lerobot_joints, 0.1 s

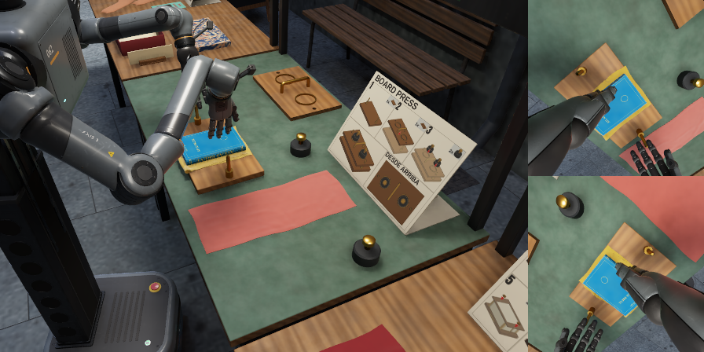R joints 44 18 -51 102 70 -79 143, 447 184 231, -32 91 -28, 10 -26 -96, 27, tips 58 103 74, 33 142 96, 6 151 104, -22 144 97. L joints -23 52 15 133 86 -81 131, 413 272 233, 32 -90 -28, 9 -26 96, 27, tips 59 -103 74, 33 -142 97, 6 -151 104, -22 -144 97. Torso joints 783. Base. Camera 510 -953 899, 5 76 -65, 100 -8 -1
{"right_j1.pos": 43.6, "right_j2.pos": 17.9, "right_j3.pos": -50.8, "right_j4.pos": 102.0, "right_j5.pos": 70.0, "right_j6.pos": -79.2, "right_j7.pos": 143.0, "right_grip.pos": 28, "right_thumb_x.pos": 58.1, "right_thumb_y.pos": 103.0, "right_thumb_z.pos": 73.8, "right_index_x.pos": 33.3, "right_index_y.pos": 142.4, "right_index_z.pos": 96.5, "right_middle_x.pos": 5.6, "right_middle_y.pos": 151.1, "right_middle_z.pos": 104.1, "right_ring_x.pos": -21.9, "right_ring_y.pos": 144.1, "right_ring_z.pos": 97.0, "left_j1.pos": -23.2, "left_j2.pos": 51.7, "left_j3.pos": 15.3, "left_j4.pos": 133.4, "left_j5.pos": 85.5, "left_j6.pos": -81.0, "left_j7.pos": 130.7, "left_grip.pos": 28, "left_thumb_x.pos": 58.5, "left_thumb_y.pos": -103.3, "left_thumb_z.pos": 73.6, "left_index_x.pos": 33.3, "left_index_y.pos": -142.4, "left_index_z.pos": 96.6, "left_middle_x.pos": 5.6, "left_middle_y.pos": -150.7, "left_middle_z.pos": 103.9, "left_ring_x.pos": -21.8, "left_ring_y.pos": -143.8, "left_ring_z.pos": 96.6, "t1.pos": 783.4, "forward.pos": 0.0, "left.pos": 0.0, "turn_left.pos": 0.0}

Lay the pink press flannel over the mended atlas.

{"right_j1.pos": 44.6, "right_j2.pos": 18.4, "right_j3.pos": -49.1, "right_j4.pos": 103.1, "right_j5.pos": 71.6, "right_j6.pos": -81.0, "right_j7.pos": 143.7, "right_grip.pos": 29, "right_thumb_x.pos": 58.9, "right_thumb_y.pos": 102.6, "right_thumb_z.pos": 74.3, "right_index_x.pos": 33.3, "right_index_y.pos": 141.7, "right_index_z.pos": 96.9, "right_middle_x.pos": 5.6, "right_middle_y.pos": 153.1, "right_middle_z.pos": 101.7, "right_ring_x.pos": -22.1, "right_ring_y.pos": 144.1, "right_ring_z.pos": 97.0, "left_j1.pos": -22.3, "left_j2.pos": 52.4, "left_j3.pos": 17.2, "left_j4.pos": 134.2, "left_j5.pos": 87.5, "left_j6.pos": -82.5, "left_j7.pos": 132.2, "left_grip.pos": 28, "left_thumb_x.pos": 58.3, "left_thumb_y.pos": -103.7, "left_thumb_z.pos": 73.7, "left_index_x.pos": 33.4, "left_index_y.pos": -142.4, "left_index_z.pos": 96.6, "left_middle_x.pos": 5.6, "left_middle_y.pos": -152.6, "left_middle_z.pos": 101.9, "left_ring_x.pos": -21.8, "left_ring_y.pos": -143.9, "left_ring_z.pos": 96.6, "t1.pos": 783.3, "forward.pos": 0.0, "left.pos": 0.0, "turn_left.pos": 0.0}
